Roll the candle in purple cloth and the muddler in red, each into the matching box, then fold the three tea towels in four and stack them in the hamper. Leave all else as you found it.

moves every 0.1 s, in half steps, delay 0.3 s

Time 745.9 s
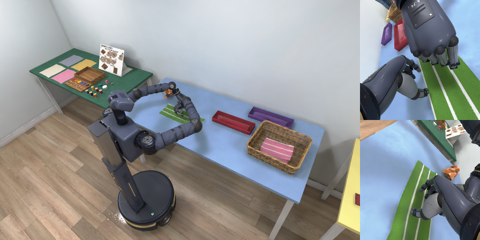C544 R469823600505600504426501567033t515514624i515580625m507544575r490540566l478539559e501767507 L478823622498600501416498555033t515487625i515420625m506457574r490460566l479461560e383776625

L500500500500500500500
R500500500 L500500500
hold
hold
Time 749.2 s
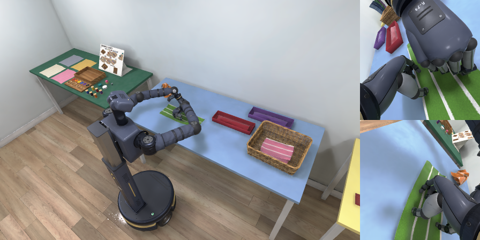C544 R465834600505600506421501561029t514516624i515577625m507544575r490540566l478539559e500775509 L481834620500600500421500561029t515484625i514422626m506457574r490460566l479461560e387782622

Ri500495500 Lt500495500
R503512500t501505500i500495500 Lt500495500i500507500
Rt501505500i500495500 L497514503t500495500i500507500
Rt501506500i501494500 Lt500495500i500508500
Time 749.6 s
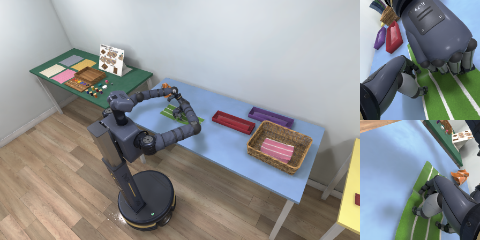C544 R465834600505600506421501561025t514519625i515573625m507544575r490540566l478539559e500775509 L481834620501600500421500561024t515480625i515425626m506457574r490460566l479461560e387782622

Rt501506500i501494500 Lt500495500i501509500
R501510501t501506500i501494500 Lt500495499i501509499
Rt500506500i500494500 Lt500495500i501510499
Rt500507500i500494500 Lt500496500i501508499
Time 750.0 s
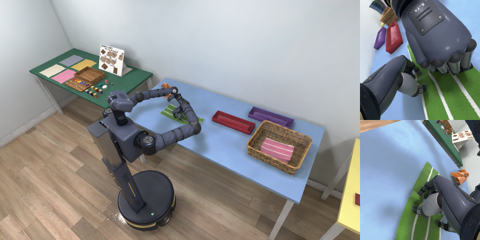C544 R465834600505600506421501561019t514522625i515568626m507544575r490540566l478539559e500775509 L481834619501600500421500561016t515474625i514430626m506457574r490460566l479461560e387782622

Rt501507500i501494500 L499516504t500496500i501506500
Rt501507500i501493500 Lt500495500i501506500
Rt501508499i501493499 Lt500495500i501505500
Rt501509499i501492499 Lt500495500i500505500
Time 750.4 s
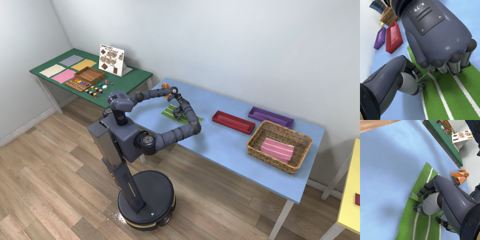C544 R465834600505600506421501561010t514528625i515561626m507544575r490540566l478539559e500775509 L481834620500600500421500561006t515469625i515440626m506457574r490460566l479461560e387782622

Rt501507499i501492499 Lt500494499i500501499
R501510501t501503499 Lt500493499i500500499
R501510501i501492498 L497516506i500500499
Rt502509498m500500499 Lt501493498i502509498r500500499
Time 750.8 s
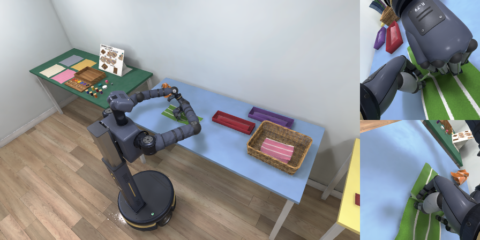C544 R465834600505600506421501561002t514532625i516555626m507544575r490540566l478539559e500774509 L481834619500600500421500561000t515465625i516444626m506457574r490460566l479461560e387782622

Rt502514497i501491497m500500497r500501498l501501498 Lt501488496i502514495m500500497r500500497l501499498
Rt503517496i502488496r500500497 Lt501485495i503517494
Rm500500497r500500497l501501497 L499514504m500500497r500500497l501500497
Rm500500497r500500497 Lm500500497r500500497l500500497
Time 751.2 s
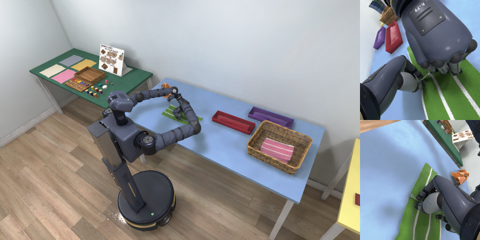C544 R465834600506600506421501561000t513532625i517551626m507544574r490540566l478539559e500774510 L481834620500600501421500561000t515464625i516445626m506457574r490460566l479461560e387782622

Rm500500497r500500497l500500498 Lm500500497
Rm500500497r500500497l500500498 Li501514495m500500497r500500497l500500498
Rm500500497r500500497l500500498 L497516503m500500497l500499498
Rm500500497r500501497l500501498 Lm500500497r500500497l500499498
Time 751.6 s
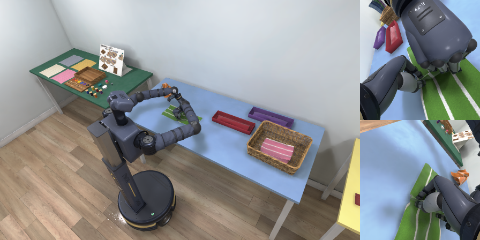C544 R465834600506600506421501561000t513535625i517551626m507544570r490540563l479540556e500774509 L481834620500600501421499561000t516463625i518448626m506457570r491460562l479461556e387782622

Ri502488495m500500497l500501498 L499516504m500500497l500499498
Rm500500497r500501498l500501498 Lm500500497r499499498l500499498
Rl500501498 Lm500499498
R501510501m500501498r500501498 Ll500499499
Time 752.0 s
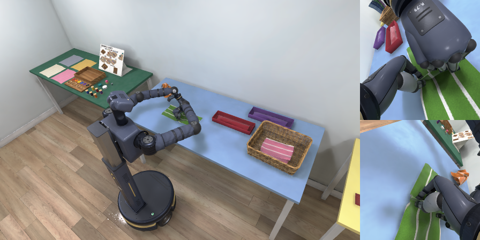C544 R465834600506600506421501561000t513535625i517551626m507544566r490540559l479540554e500775509 L481834620500600501421499561000t515464625i517448626m506456566r491460559l479460553e387782622

Lm500499499r500499499
Rr499501499
Rr499502500 Lr500498499
hold
R501508501 L499514504
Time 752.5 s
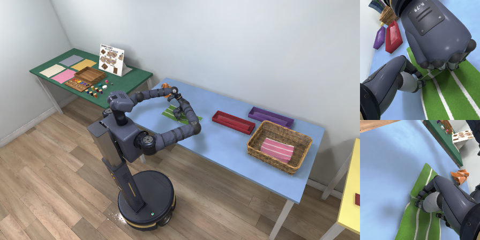C544 R465834600506600506421501561000t513536625i516552626m507545563r490542556l478542551e500775509 L481834620500600501421499561000t515464625i517448626m506455563r490458556l478458551e387782622

R501496501 L500500506
R501480501 L500484506
R501464501 L501468504
R500454497 L500456500
R500454497500500503500 L499456499
R500462500 L500462500
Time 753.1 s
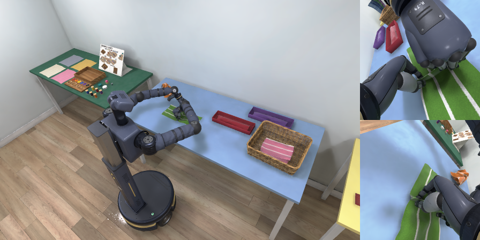C544 R465832601505600505421501561000t513536625i517552626m507545563r490543556l478542551e500774509 L481833620499600501421499561000t515464625i517449626m506455563r490457556l478458551e387781622

R501480501e501482501 L501478501499500501500
Re500486500
R499500499
hold
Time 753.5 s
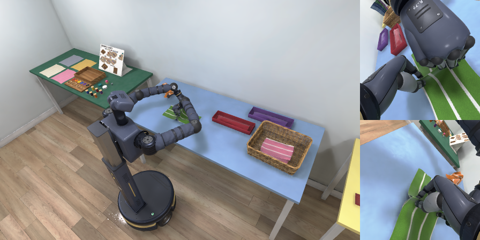C544 R466823600504600505421500561000t513536625i517552626m507545563r490543556l478542551e500770509 L481824620499600501421499561000t515464625i517449626m506455563r490457556l478458551e387777623

hold
R500500500
R500498500 L500498500
R499482499 L500484500
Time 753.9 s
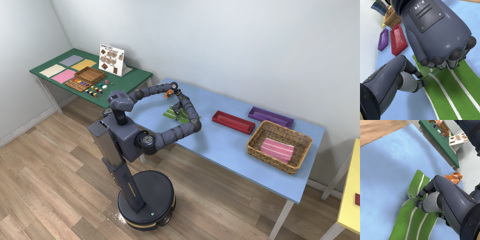C544 R465822600504600505421500561000t513536625i517552626m507545563r490543556l478542551e500768509 L481823620499600500421499561000t515464625i517449626m506455563r490457556l478458551e387776623

R499464499 L499464499
R497450497501500501500 L497448497500500497500
R496440496e503490497 L497440497e493468507
R497432494501500501500e501470493 L496432499497500497500e496462507
R499428496501500501500e500458492 L497426497497500497500
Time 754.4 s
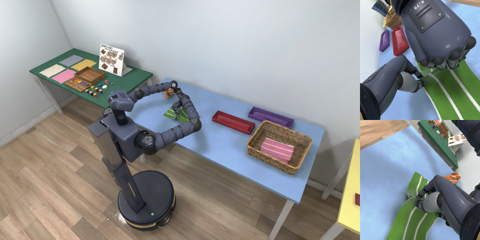C544 R465817600504600505421500561000t513536625i517552626m507545563r490543556l478542551e501767509 L481818620499600500421499561000t515464625i517449626m506455563r490457556l478458551e387774623

R497422497503500503500e498458493 L496422496497500497500
R496420496 L496418496
R497416494500500503500 L497414497497500497500
R497416494501500504500 L497414494499500496500
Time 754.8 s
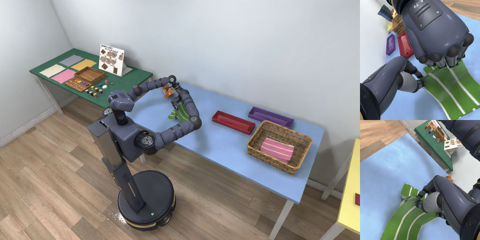C544 R465803599503600507421498561000t513536625i516552626m507545563r490543556l478542551e501761507 L480803620501600499421502561000t515464625i517449626m506455563r490457556l478458551e386767624

R496416496e492462500 L497416494499500496500
R496416496501500501500e490460502 L496418496
R496420496501500501500e489462503 L496420496499500499500
R499424496501500504500e489466503 L499422496497500497500
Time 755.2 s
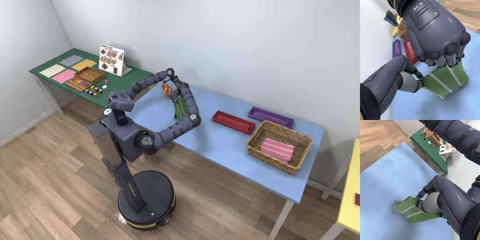C544 R464785599500600508421495561000t513536625i516552626m507545563r490543556l478542551e500754507 L479785619504600498421504561000t515464625i517449626m506455563r490457556l478458551e386759623

R499430496 L499430496
R497436497501500501500 L497436497499500499500
R497446497 L497444497500500497500
R497454497501500501500 L499452499500500497500
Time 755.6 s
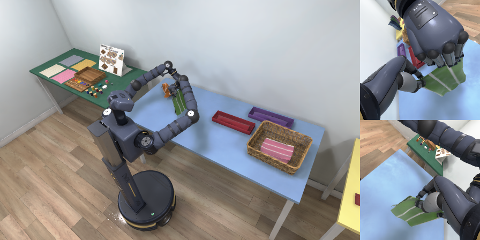C544 R464767598498600510421493561000t513536625i516552626m507545563r490543556l478542551e498745507 L479768618506600496421507561000t515464625i517449626m506455563r490457556l478458551e388751620

R499472499 L499472499
hold
R500500500
hold
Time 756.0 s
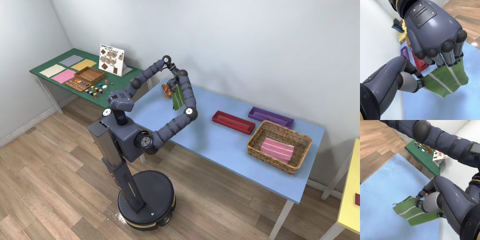C544 R463756597498599511421492561000t513536625i516552626m507545563r490543556l478542551e495741508 L478756617507600495421509561000t515464625i517449626m506455563r490457556l478458551e390744617

hold
hold
hold
hold
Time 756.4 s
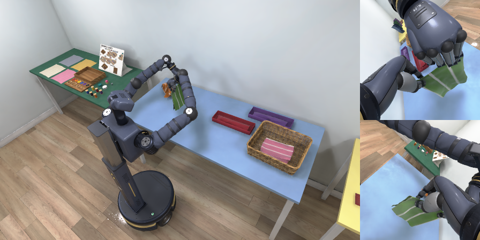C544 R463756597498599510421492561000t513536625i516552626m507545563r490543556l478542551e495740508 L478756617507600495421508561000t515464625i517449626m506455563r490457556l478458551e390744617

hold
hold
B500500499
B500500495
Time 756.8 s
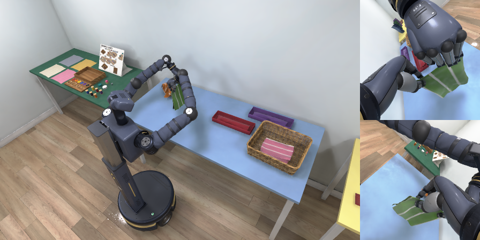C544 R463756597498599511421492561000t513536625i516552626m507545563r490543556l478542551e495740508 L478756617507600495421508561000t515464625i517449626m506455563r490457556l478458551e390744617

B500500488
B500500479
R503498497 L503498497 B500500472
B500500465
